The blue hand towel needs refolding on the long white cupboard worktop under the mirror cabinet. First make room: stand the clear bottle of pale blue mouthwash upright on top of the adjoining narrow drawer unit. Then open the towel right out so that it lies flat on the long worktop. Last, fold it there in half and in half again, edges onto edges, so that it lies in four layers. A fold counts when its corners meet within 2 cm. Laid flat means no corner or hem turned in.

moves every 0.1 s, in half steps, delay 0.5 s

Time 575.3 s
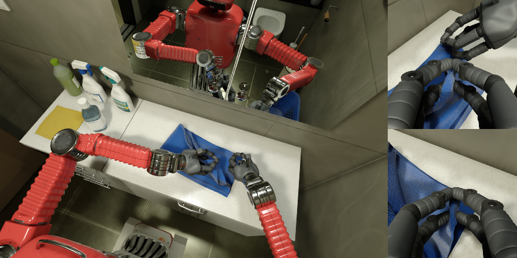C560 R558700329490564576598495517000t518496647i518505648m482508645r482491645e584680207 L529685320580556522527500404000t518504647i518494648m482491648r482507648e403664324

R507524505
R505524506
R505524506
R505524506
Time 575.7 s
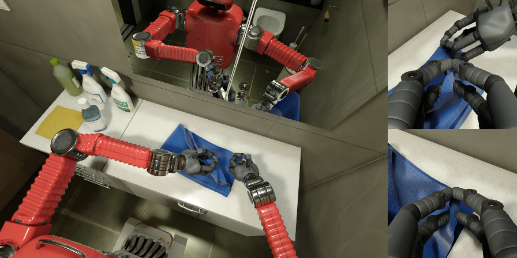C560 R560703330490564576598495517000t518496647i518505648m482508645r482491645e584682207 L529685320580556522527500404000t518504647i518494648m482491648r482507648e403664324

R505524504
R505524504
R505522504
R503520505
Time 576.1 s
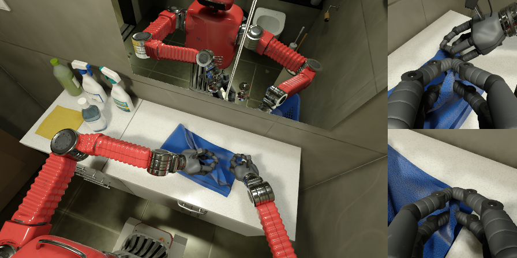C560 R562710332490564576598495517000t518496647i518505648m482508645r482491645e584683207 L529685320580556522527500404000t518504647i518494648m482491648r482507648e403664324

R502518504
R501514502
R501510502
R503504501t500526483i500461472r500532480
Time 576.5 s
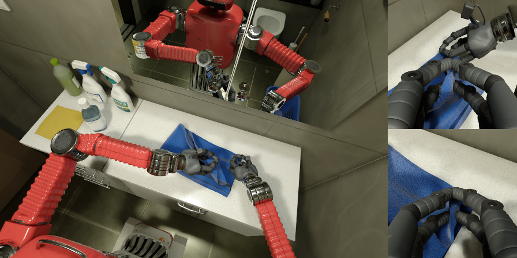C560 R563715333490564576598495517000t518496647i518505648m482508645r482491645e584685208 L529685320580556522527500404000t518504647i518494648m482491648r482507648e403664324

Rt500519489i500470481m500476487r500525487
R504496498t500507495i500487492m500488496r500513496
R506494499t500494499i500504498m500501501r500499501
R506494499t500497500i500502499m500499502r500502501
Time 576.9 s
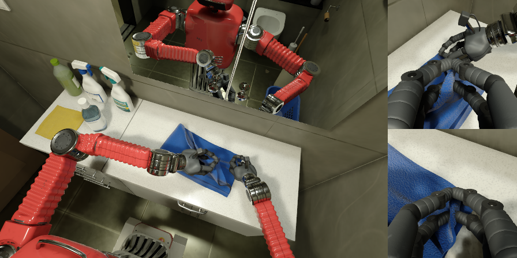C560 R564720334490564576598495517000t518496647i518505648m482508645r482491645e583686209 L529685320580556522527500404000t518504647i518494648m482491648r482507648e403664324

R504494500t500495500i500505499m500501500r500499500
R504494500m500501500
R504496500t500494500i500506500m500505499r500496499
R505496497t500499500i500502500m500502499r500499499
